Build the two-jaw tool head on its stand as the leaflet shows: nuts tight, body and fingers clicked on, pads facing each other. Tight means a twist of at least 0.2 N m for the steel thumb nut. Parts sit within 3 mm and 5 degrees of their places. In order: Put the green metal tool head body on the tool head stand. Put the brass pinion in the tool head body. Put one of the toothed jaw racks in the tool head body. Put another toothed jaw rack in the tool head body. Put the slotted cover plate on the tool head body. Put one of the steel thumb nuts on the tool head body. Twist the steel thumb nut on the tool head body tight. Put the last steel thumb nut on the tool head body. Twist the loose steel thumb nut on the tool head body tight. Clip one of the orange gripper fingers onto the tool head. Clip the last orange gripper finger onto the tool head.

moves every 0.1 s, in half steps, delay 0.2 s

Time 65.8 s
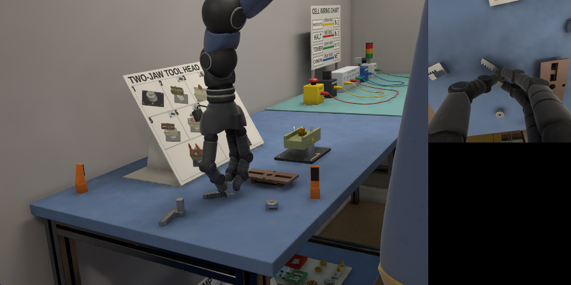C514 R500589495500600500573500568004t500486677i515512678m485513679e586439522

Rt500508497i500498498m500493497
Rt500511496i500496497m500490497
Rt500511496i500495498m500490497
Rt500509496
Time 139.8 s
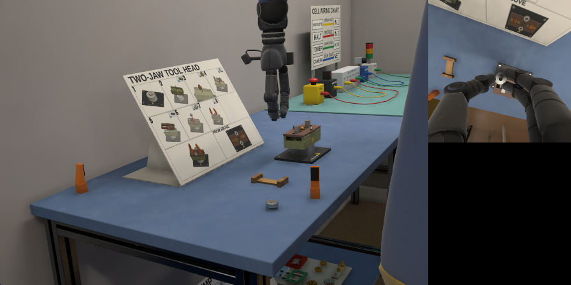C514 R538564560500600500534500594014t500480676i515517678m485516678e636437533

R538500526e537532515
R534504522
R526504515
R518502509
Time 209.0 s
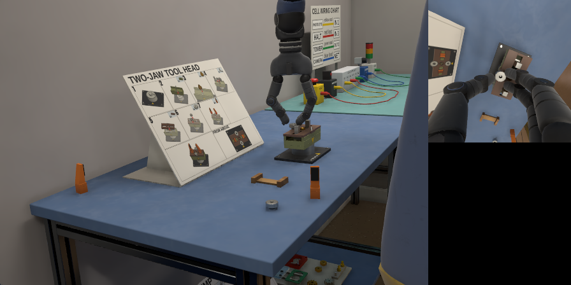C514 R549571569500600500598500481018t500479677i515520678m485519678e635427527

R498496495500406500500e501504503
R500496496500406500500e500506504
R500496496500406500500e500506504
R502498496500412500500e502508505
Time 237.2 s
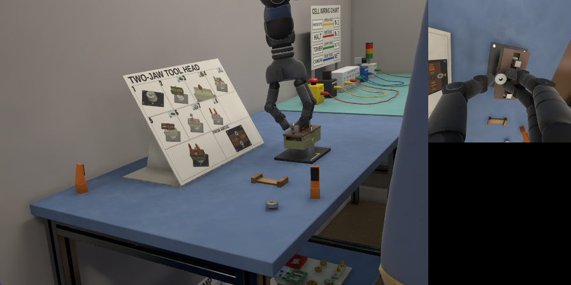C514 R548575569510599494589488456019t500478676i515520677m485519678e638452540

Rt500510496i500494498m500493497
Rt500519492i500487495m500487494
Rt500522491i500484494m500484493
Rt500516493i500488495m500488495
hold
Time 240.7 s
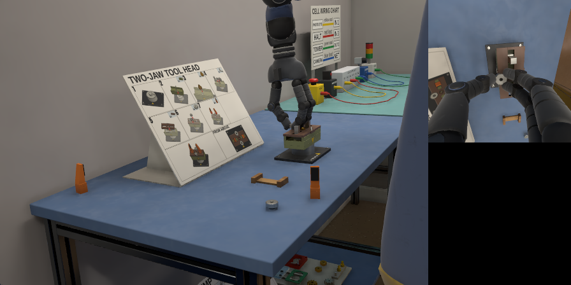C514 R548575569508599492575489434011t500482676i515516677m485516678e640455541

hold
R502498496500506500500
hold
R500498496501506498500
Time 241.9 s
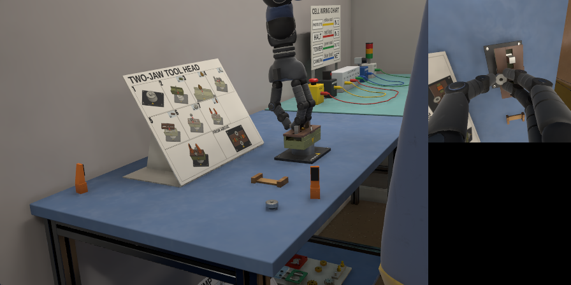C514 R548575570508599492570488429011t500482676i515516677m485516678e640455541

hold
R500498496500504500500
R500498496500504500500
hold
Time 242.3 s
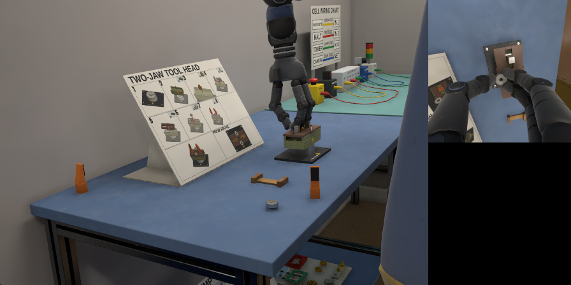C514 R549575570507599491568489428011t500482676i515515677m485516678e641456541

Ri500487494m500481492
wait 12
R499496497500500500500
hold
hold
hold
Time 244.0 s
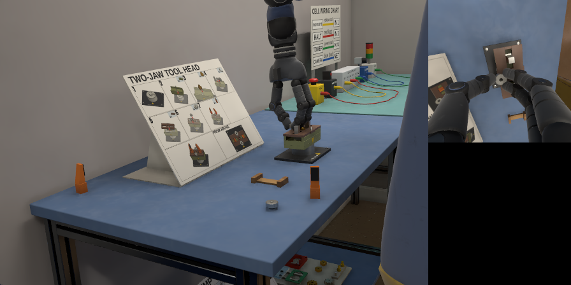C514 R549575570507599491568489428011t500482676i515515677m485516678e641456541

Rt500516493i500491496m500486494
Rt500505498i500497499m500496499
Rt500499500i500501500m500501500
Rt500498500i500502500m500502500
Rt500498500i500502500
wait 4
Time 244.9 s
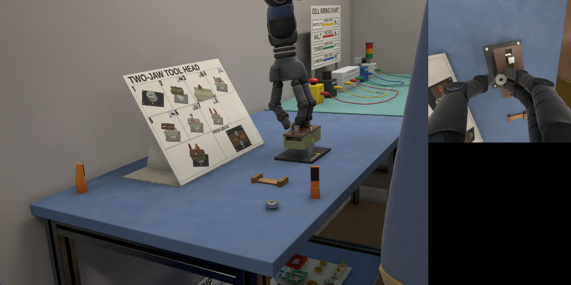C514 R549575570507599491568489427018t500479676i515518677m485519678e641456541

R500494496
R500488496501502498500i500501499
R500480496e493488496
R497478496e493478492
R499480497i500499501e493480492
R502486496i500500501m500502500e495484493
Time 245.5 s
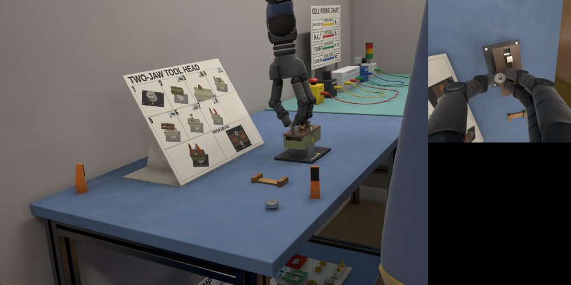C514 R549572569508599491567488427018t500478676i515519676m485519678e641454541

Ri500501501e493490496
Rt500499500i500502501
hold
hold
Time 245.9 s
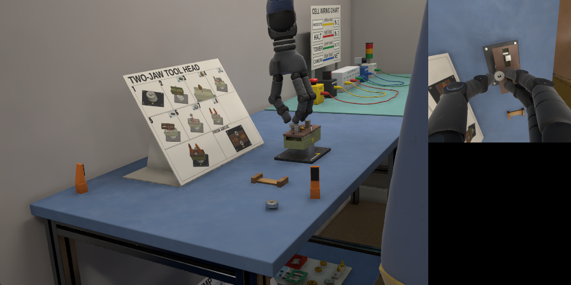C514 R549570569508599491567488427019t500478676i515519677m485520678e640449539

R498492495501494503500t500495500i500506500m500505500
R497486492504488505500t500493500i500508500m500507500
R497480487506480505500
R497476483506474505500
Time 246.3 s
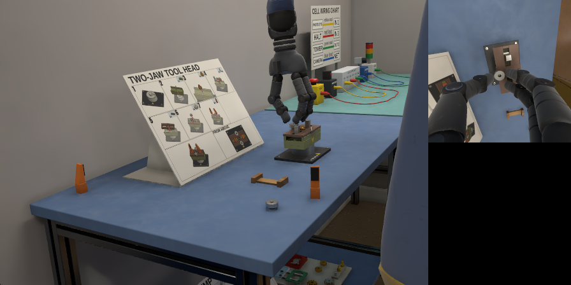C514 R549570569507599491568489428022t500477676i515521678m485522678e640449539

R497474480507470508500
R495476475509468509500
R491480464506466505500
R485484454503464504500e503482490
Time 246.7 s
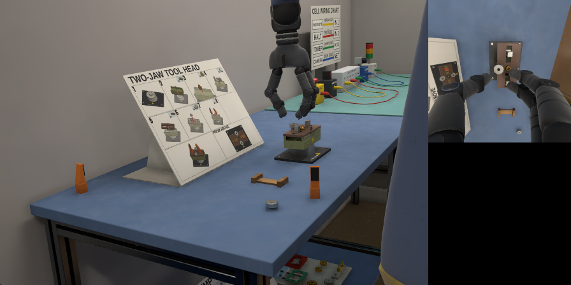C514 R548565566502600498582497443035t500471676i515528678m485528678e645446537

R481490445501464503500
R480494438500462500500
R480496434498462499500
R481500432498464499500
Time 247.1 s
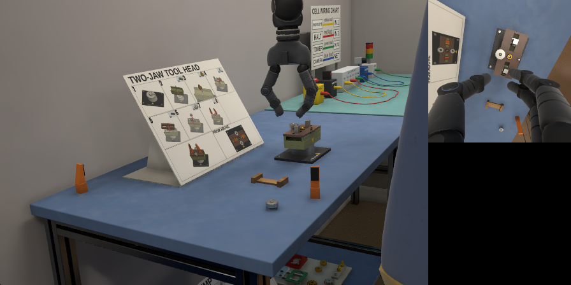C514 R545563558500600501593500464035t500471676i515528678m485528678e647442535

R481500432500464500500
R479498431500464500500
R479498431498464499500e478488495
R479498431498464499500e474486494
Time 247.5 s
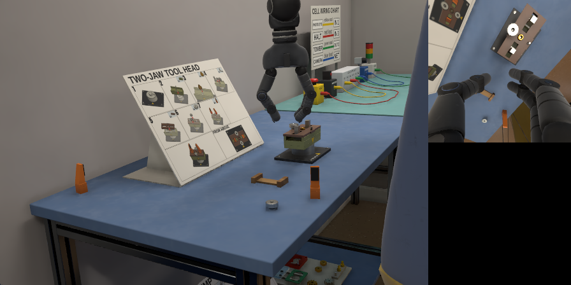C514 R541563542500600501600500495035t500471676i515528678m485528678e643439533

R479498431497464501500e479488494
R479496431497462501500e478492495
R481496432500462500500e475492496
R479498431500464500500e471492494
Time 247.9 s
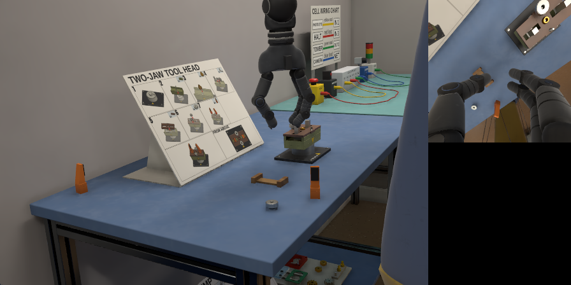C514 R536563527500600501597500523035t500471676i515528678m485528678e638435531

R477500430498464499500e468492493
R478500433498464499500
R479498431500464500500
R481498432499464502500
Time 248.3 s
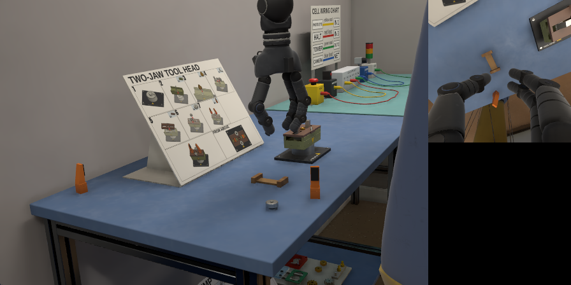C514 R533564515501600501589499546035t500471676i515528678m485528678e631432529

R481498432498464499500
R478500433498464499500
R476502432500462500500e458490490
R479508435499464502500e460494491
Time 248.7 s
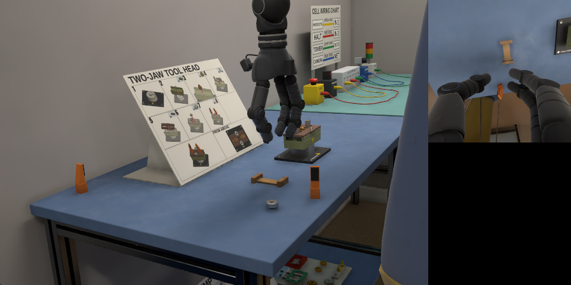C514 R529564500500600501573499568035t500471676i515528678m485528678e623430527

R484516440498468499500e458502494
R487528446498472499500e458514499
R486542452499476502500e454524501
R488552458499482502500
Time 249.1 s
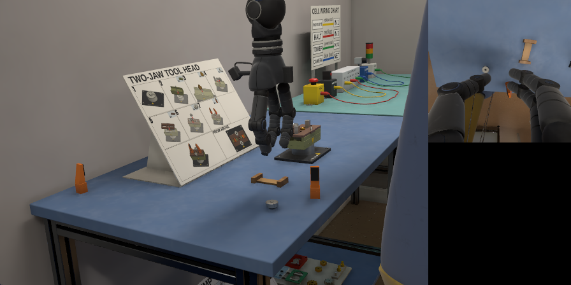C514 R524566487501600501552499585035t500471676i515528678m485528678e612428524

R490554463500484500500
R492552467500486500500
R495542475500490500500
R496528482499494502500
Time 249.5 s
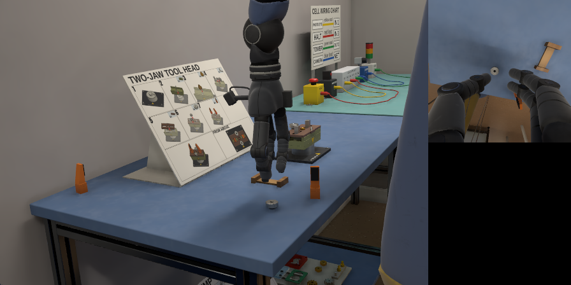C514 R522578477501600501537499593035t500471676i515528678m485528678e601433524

R498512490499496502500
hold
R499498497
hold
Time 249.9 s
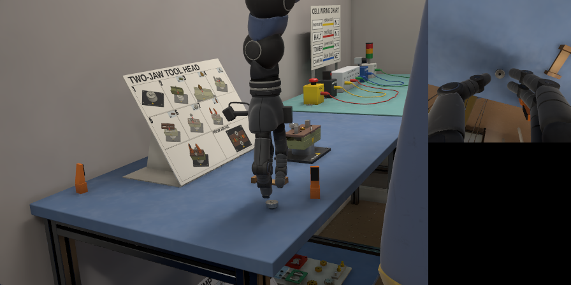C514 R521584474500600500533500594035t500471676i515528678m485528678e596438525

hold
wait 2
R502502496
R502508496
R503514495
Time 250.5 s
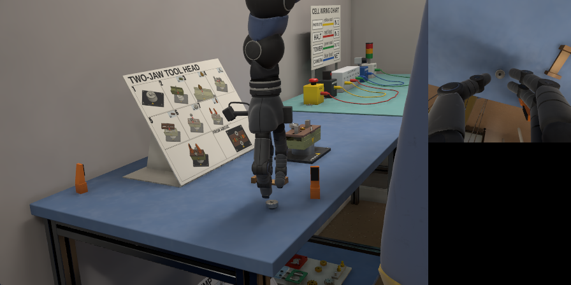C514 R521584474500600500533500594035t500471676i515528678m485528678e596438526

R501518494
R500520496
R500520496
R502516496e494512504
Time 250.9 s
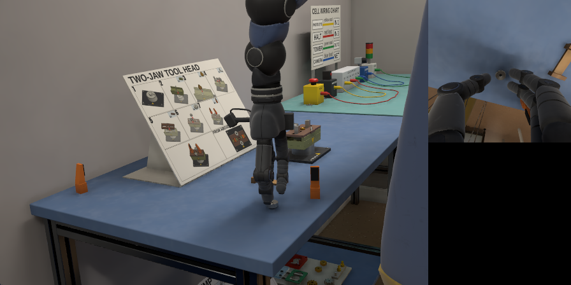C514 R522588474500600500533500594035t500471676i515528678m485528678e595440526

R501510498
hold
R499500497
hold
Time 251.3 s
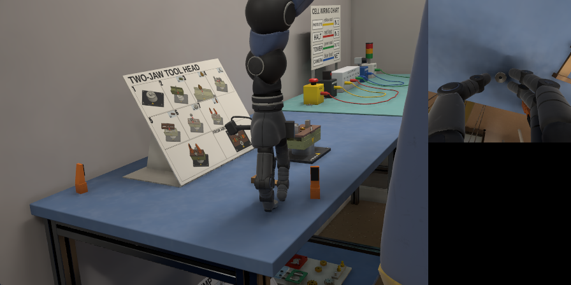C514 R522591474500600500533500594035t500471676i515528678m485528678e593443527

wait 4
R499500497
R499502497
R499502497
R499502497
hold
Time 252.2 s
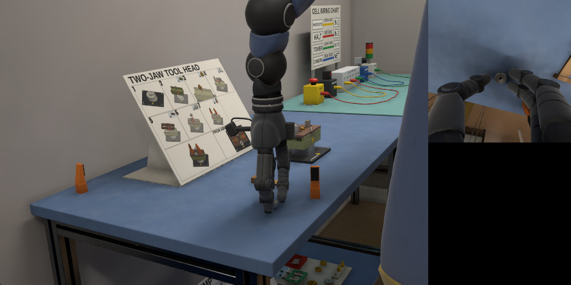C514 R522592474500600500533500594035t500471676i515528678m485528678e593443527

R499502497
hold
R499502497
R501502498
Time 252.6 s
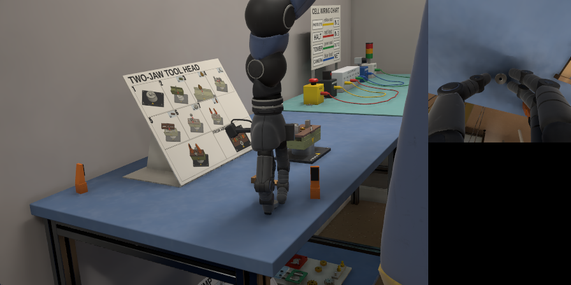C514 R522592474500600500533500594035t500471676i515528678m485528678e592444527

R499498497
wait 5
Rt500502500i500498500m500498500
R502498496t500504500i500495500m500495500
Rt500504500
Rt500504500i500495500m500495500
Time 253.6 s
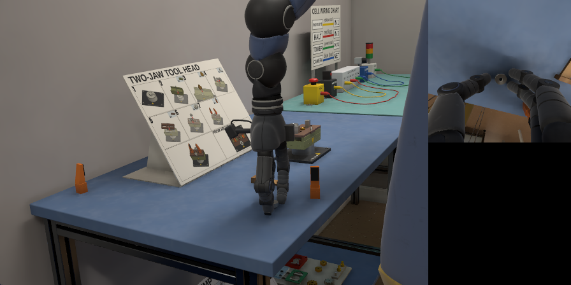C514 R522593474500600500533500594035t500471676i515528678m485528678e592444527

Rt500504500i500495500m500495500
Rt500504500m500495500
Rt500504500i500495500m500495500
Rt500504500i500495500m500495500
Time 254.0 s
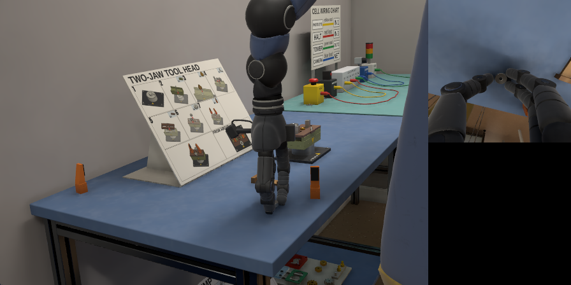C514 R522593474500600500533500594022t500476676i515521678m485521678e592444527

Rt500504500i500495500m500495500
Rt500499500i500501500m500495500
Rt500501499i500498499m500499499
Rt500505498i500496498m500498498
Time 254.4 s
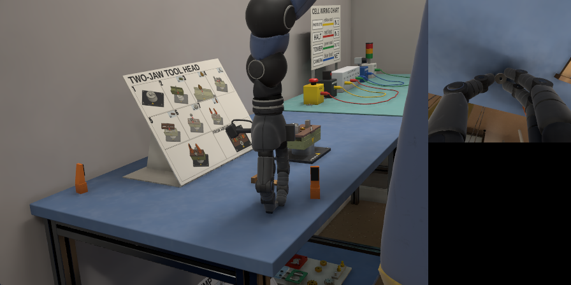C514 R522592474500600500533500594016t500479677i515518679m485517678e592444527

Rt500507498
Rm500497499
Ri500496499
Ri500495499
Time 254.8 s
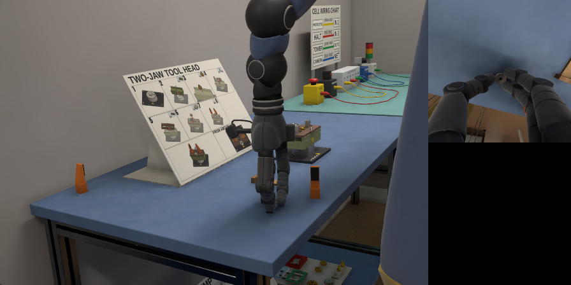C514 R522593474500600500533500594015t500480676i515518678m485516677e592444527

Rm500496499
hold
Ri500495498
hold
hold
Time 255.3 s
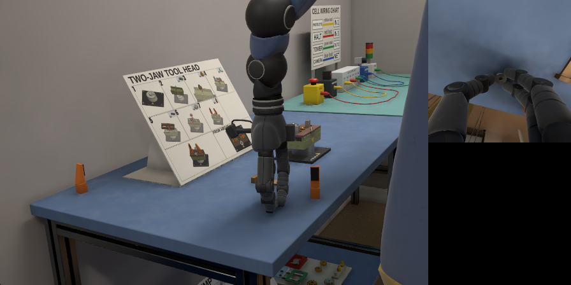C514 R522593474500600500533500594014t500480676i515518678m485516678e592444527

hold
R499496497t500506498
R498492499i500495498
R499488497m500496498
R499484497
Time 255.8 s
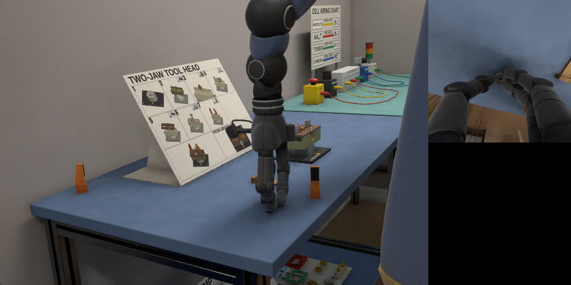C514 R522593474500600500533500594014t500480676i515518678m485516678e592444527

R499482497i500494498m500495498
R499480497
R499482497t500507498
R499484497
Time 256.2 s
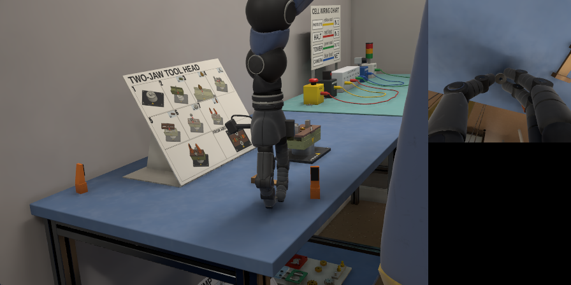C514 R522590474500600500533500594014t500480676i515518678m485516677e594442527

R499488497
R499492497
R499494497
hold
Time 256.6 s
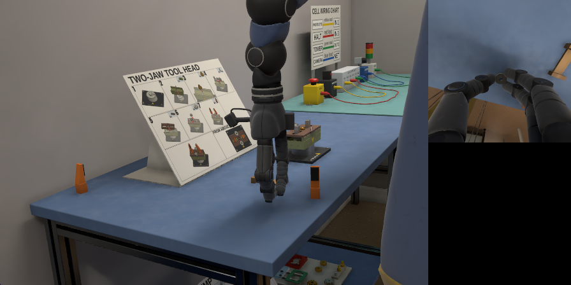C514 R522587474500600500533500594014t500480676i515518678m485516677e595440526

hold
hold
R498490499
R496478503501502498500
R492464507501504498500
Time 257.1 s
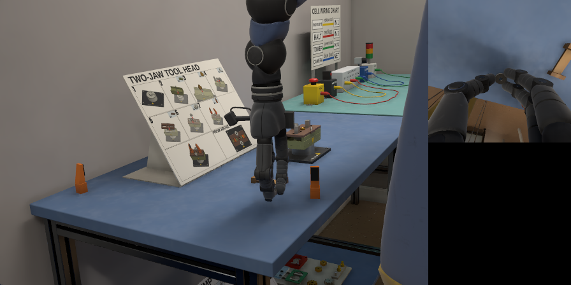C514 R522586474500600500533500594014t500480676i515518678m485516677e595440526

R488454510500506500500
R486450513500506500500e524472492
R487448516500506500500e523470489
R491450518500506500500e526474493
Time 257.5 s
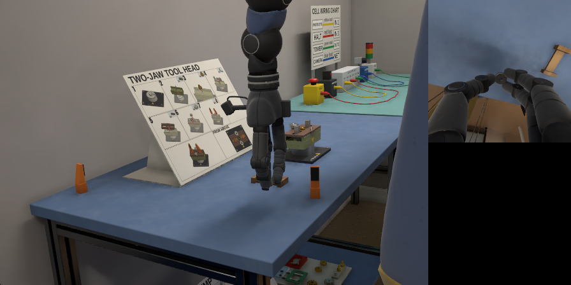C514 R520580475500600500535500594014t500480676i515518678m485516677e598436525

R497458523500506500500
R504468531500506500500
R512476538500508500500
R519484541501508498500
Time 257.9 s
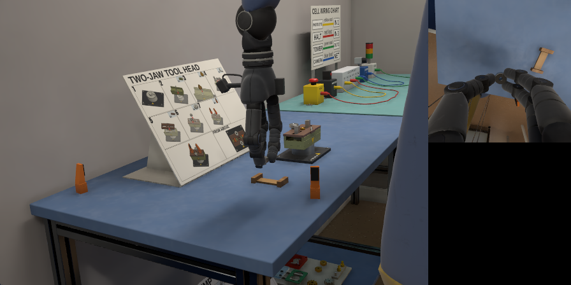C514 R519570480500600500540500592014t500480676i515518678m485516677e603430523

R526488547501508498500
R526492549502508501500
R526492549502510501500e546502510
R529494549501510498500e544500507
